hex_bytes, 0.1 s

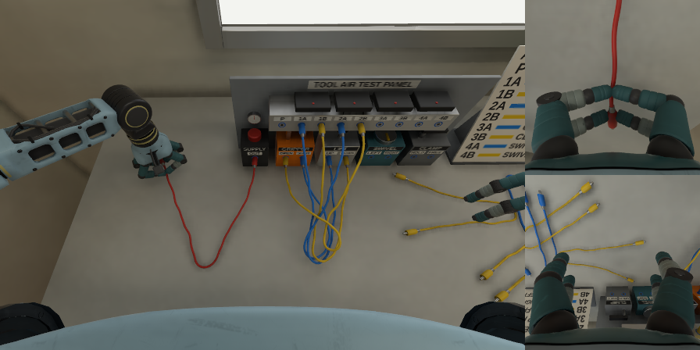R 449 425 183, 0 100 0, -100 0 0, 112, tips 19 -66 131, 19 66 131, -19 66 131, -19 -66 131. L -253 575 351, 1 100 -1, -90 0 -44, 0, tips 19 6 108, 19 -7 108, -19 -12 107, -19 12 107. Base. Head 0 60. Camera 616, 0 86 51, 100 0 0

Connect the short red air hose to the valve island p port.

8008008008008008000008008008008008008008008008008008008008597A17A87F87EE846FFF800800800800800800800800800800800800800800800800800
